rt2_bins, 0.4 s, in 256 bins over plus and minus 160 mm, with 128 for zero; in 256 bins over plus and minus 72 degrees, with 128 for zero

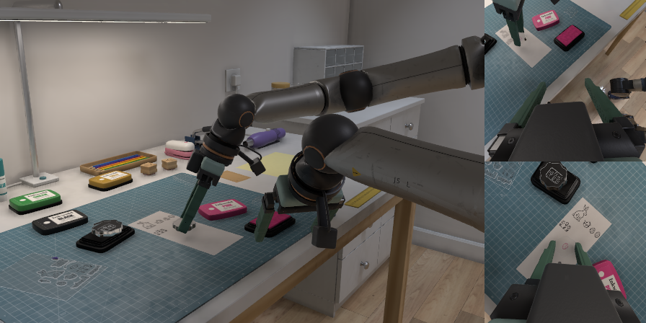R 664 -234 774, 42 -2 -91, -8 -100 -1, 39. L 506 -54 826, 5 -64 -77, -100 -8 0, 80. Camera 660 584 1129, -12 -95 -28, -99 13 0

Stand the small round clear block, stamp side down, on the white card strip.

0 128 128 125 128 128 128 156 128 128 128 128 128 128 1
